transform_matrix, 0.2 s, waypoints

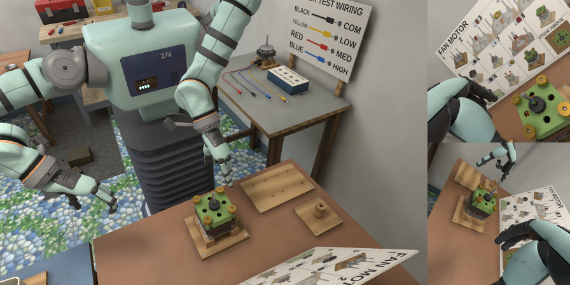R 423 -253 212, 0 0 -100, 51 86 0, 65, tips 12 1 104, 20 78 105, 5 79 105. L 441 30 188, 0 0 -100, -98 -19 0, 59, tips 13 11 103, 13 -86 105, 5 -36 64. Base. Camera 833 -146 664, -69 30 -66, 43 90 -5
right matrix: -0.863 0.505 -0.001 0.423 0.505 0.863 0.001 -0.253 0.001 0.000 -1.000 0.212; gripper: 0.065; thumb: 0.012 0.001 0.104; index: 0.020 0.078 0.105; middle: 0.005 0.079 0.105
left matrix: 0.189 -0.982 -0.002 0.441 -0.982 -0.190 0.001 0.030 -0.002 0.002 -1.000 0.188; gripper: 0.059; thumb: 0.013 0.011 0.103; index: 0.013 -0.086 0.105; middle: 0.005 -0.036 0.064
base: 0.000 0.000 0.000

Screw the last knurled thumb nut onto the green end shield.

right index: 0.020 0.079 0.105; middle: 0.005 0.078 0.105
left matrix: 0.190 -0.982 -0.002 0.440 -0.982 -0.190 0.001 0.030 -0.001 0.002 -1.000 0.187; gripper: 0.047; thumb: 0.013 -0.001 0.101; index: 0.013 -0.077 0.100; middle: 0.005 -0.037 0.062
